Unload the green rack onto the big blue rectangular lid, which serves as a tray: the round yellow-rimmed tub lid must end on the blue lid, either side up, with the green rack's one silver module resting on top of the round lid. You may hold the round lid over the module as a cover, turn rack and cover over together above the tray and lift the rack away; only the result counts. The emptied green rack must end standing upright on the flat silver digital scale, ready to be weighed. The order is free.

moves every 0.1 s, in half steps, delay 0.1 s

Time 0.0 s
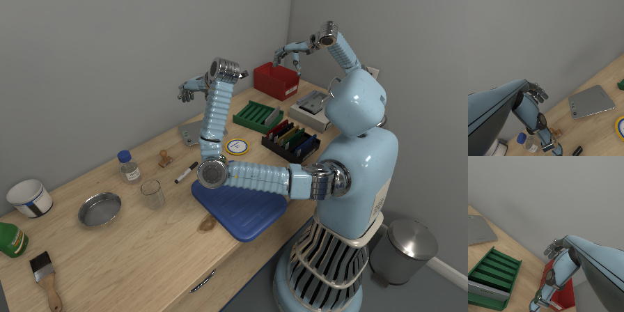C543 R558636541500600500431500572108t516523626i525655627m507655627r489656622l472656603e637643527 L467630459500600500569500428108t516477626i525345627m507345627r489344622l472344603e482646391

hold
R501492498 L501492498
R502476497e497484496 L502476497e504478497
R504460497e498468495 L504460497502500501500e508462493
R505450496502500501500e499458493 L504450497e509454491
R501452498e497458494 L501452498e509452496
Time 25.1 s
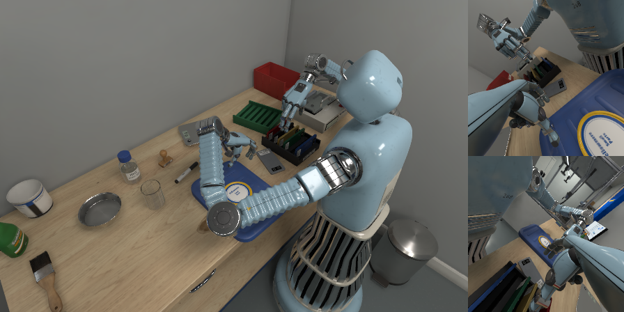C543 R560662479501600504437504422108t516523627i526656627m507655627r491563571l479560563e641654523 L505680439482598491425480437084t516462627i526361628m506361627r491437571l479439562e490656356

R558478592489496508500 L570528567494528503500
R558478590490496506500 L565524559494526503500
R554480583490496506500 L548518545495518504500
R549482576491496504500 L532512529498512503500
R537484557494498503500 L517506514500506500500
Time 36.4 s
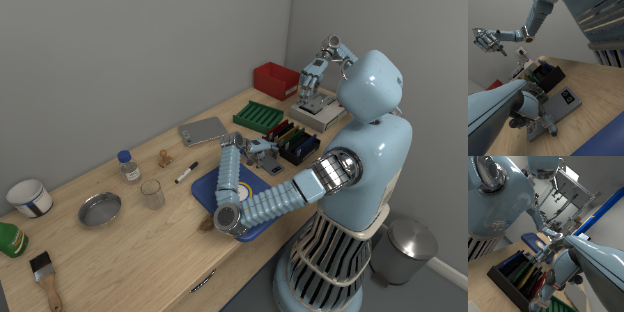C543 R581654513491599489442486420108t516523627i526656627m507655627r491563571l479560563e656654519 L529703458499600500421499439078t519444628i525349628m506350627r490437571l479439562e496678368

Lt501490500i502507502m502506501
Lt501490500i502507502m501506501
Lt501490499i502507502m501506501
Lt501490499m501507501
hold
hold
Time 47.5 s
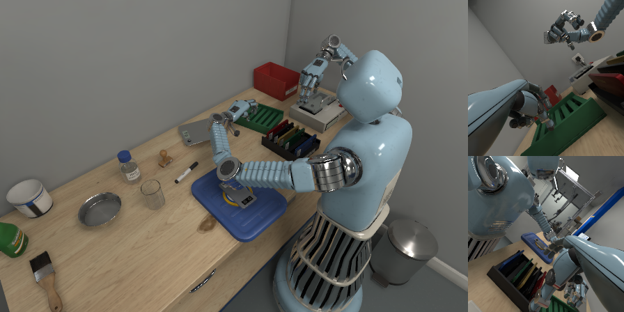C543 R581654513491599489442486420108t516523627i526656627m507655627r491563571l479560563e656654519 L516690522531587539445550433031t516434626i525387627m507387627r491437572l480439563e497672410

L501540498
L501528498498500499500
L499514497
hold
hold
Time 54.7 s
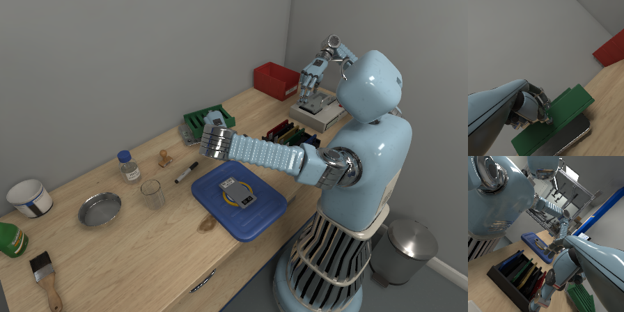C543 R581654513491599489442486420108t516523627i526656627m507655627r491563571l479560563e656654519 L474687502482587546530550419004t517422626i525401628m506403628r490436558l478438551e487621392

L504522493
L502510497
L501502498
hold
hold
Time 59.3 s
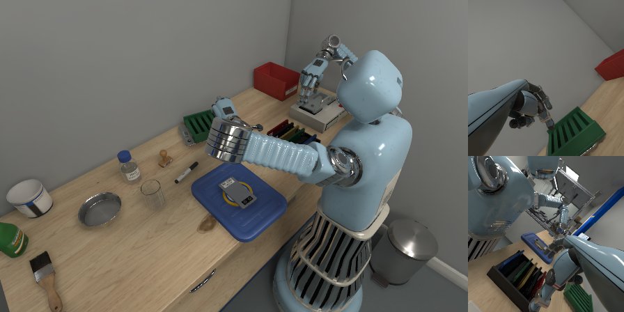C543 R581654513491599489442486420108t516523627i526656627m507655627r491563571l479560563e656654519 L486659485482587546530550419028t516433626i525389627m507389627r491437572l480440563e495599370

hold
hold
hold
hold
hold
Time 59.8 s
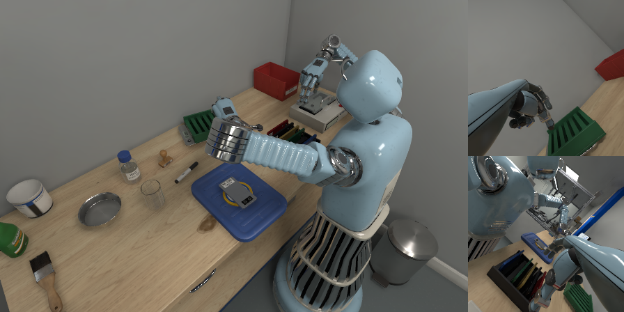C543 R581654513491599489442486420108t516523627i526656627m507655627r491563571l479560563e656654519 L486659485482587546530550419028t516433626i525389627m507389627r491437572l480440563e495599370

done
